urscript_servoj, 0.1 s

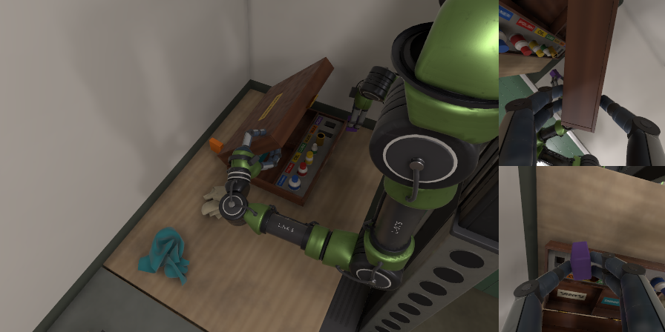R joints 3 -42 140 -38 -77 -106, 249 -294 143, 12 0 -99, -30 95 -4, 21, tips 0 -20 145, 12 18 147, -12 18 147. L joints 3 -11 100 -72 70 -50, 415 6 240, -9 -98 -20, 71 -20 67, 46, tips 0 32 145, 12 -31 146, -12 -30 147. Torso joints 736. Base. Camera 114 593 983, 33 -52 -79, -87 -49 -3
servoj([0.0458, -0.7364, 2.4381, -0.6593, -1.3523, -1.8554]) # right
rq_move(213) # right
set_thumb([0.000, -0.020, 0.145]) # right
set_index([0.012, 0.018, 0.147]) # right
set_middle([-0.012, 0.018, 0.147]) # right
servoj([0.0572, -0.1998, 1.7494, -1.2640, 1.2303, -0.8640]) # left
rq_move(162) # left
set_thumb([0.000, 0.032, 0.145]) # left
set_index([0.012, -0.031, 0.146]) # left
set_middle([-0.012, -0.030, 0.147]) # left
set_torso([0.736])
set_base([0.000, 0.000, 0.0000])

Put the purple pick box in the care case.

servoj([0.0438, -0.7359, 2.4381, -0.6599, -1.3541, -1.8543]) # right
rq_move(243) # right
set_thumb([0.000, -0.006, 0.139]) # right
set_index([0.012, 0.005, 0.142]) # right
set_middle([-0.012, 0.005, 0.142]) # right
servoj([0.0568, -0.1261, 1.7545, -1.3549, 1.1734, -0.6373]) # left
rq_move(192) # left
set_thumb([0.000, 0.022, 0.143]) # left
set_index([0.012, -0.020, 0.144]) # left
set_middle([-0.012, -0.020, 0.144]) # left
